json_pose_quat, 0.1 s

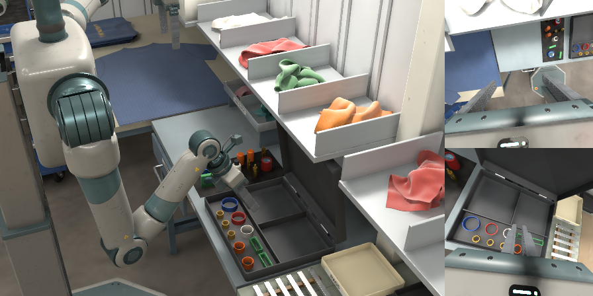R 493 -172 123, 48 -12 -87, 15 -97 21, 15. L 439 407 417, 0 0 -100, 0 -100 0, 128. Base. Camera 7 -1286 1191, 28 77 -58, 94 -35 -2
{"right": {"position": [0.493, -0.172, 0.123], "rotation": [0.087, 0.961, 0.099, 0.242], "gripper": 0.015}, "left": {"position": [0.439, 0.407, 0.417], "rotation": [0.001, 1.000, 0.000, -0.001], "gripper": 0.128}, "base": [0.000, 0.000, 0.000]}

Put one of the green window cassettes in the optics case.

{"right": {"position": [0.484, -0.170, 0.105], "rotation": [0.024, 0.981, 0.026, 0.191]}}
